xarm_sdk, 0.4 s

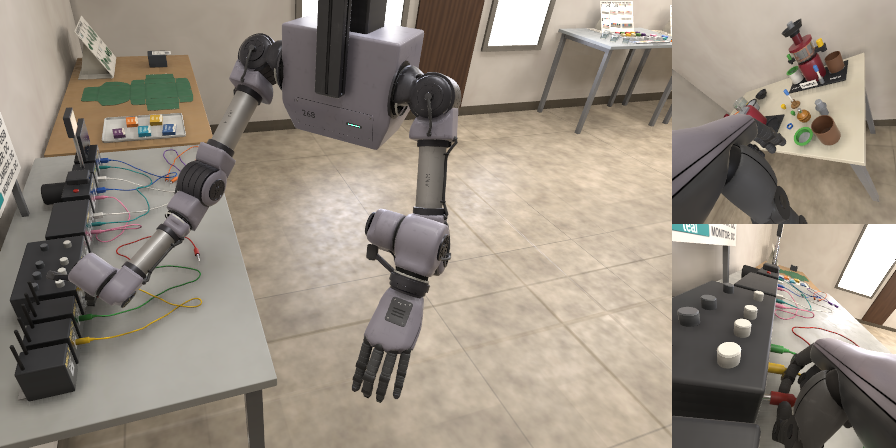R 510 -433 32, 14 -29 -95, -88 -47 2, 1, tips 15 35 108, 22 56 109, 5 45 62, -12 43 56, -28 41 51. L 521 322 262, 0 0 -100, -100 0 0, 96, tips 15 12 123, 26 -106 124, 5 -106 125, -16 -106 122, -40 -102 103. Base. Camera 1026 455 897, -75 -34 -57, -45 89 6
right.set_servo_cartesian([510.3, -433.0, 31.7, 178.8, -18.9, -61.6])
right.set_gripper_position(6)
right.move_thumb(14.7, 35.0, 107.8)
right.move_index(21.7, 55.9, 109.5)
right.move_middle(5.0, 45.5, 62.2)
right.move_ring(-11.8, 42.9, 55.9)
right.move_little(-27.8, 40.6, 50.7)
left.set_servo_cartesian([520.7, 322.3, 261.9, 180.0, 0.0, -90.0])
left.set_gripper_position(850)
left.move_thumb(15.1, 12.0, 123.1)
left.move_index(25.9, -105.5, 124.4)
left.move_middle(5.0, -106.3, 125.3)
left.move_ring(-16.1, -106.3, 121.7)
left.move_little(-39.7, -102.1, 103.1)
base.move(0.0, 0.0, 0.0)

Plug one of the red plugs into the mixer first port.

right.set_servo_cartesian([514.9, -435.8, 32.9, 178.9, -19.0, -61.6])
right.set_gripper_position(0)
right.move_thumb(20.2, 53.4, 97.8)
right.move_index(20.6, 38.8, 98.5)
right.move_middle(5.0, 45.0, 62.6)
right.move_ring(-11.7, 42.6, 55.4)
right.move_little(-27.7, 40.7, 50.7)
left.set_servo_cartesian([521.6, 321.7, 262.1, 180.0, 0.0, -90.0])
left.move_thumb(15.0, 12.0, 123.1)
left.move_index(25.9, -105.4, 124.4)
left.move_middle(5.0, -106.2, 125.3)
left.move_little(-39.7, -102.0, 103.2)
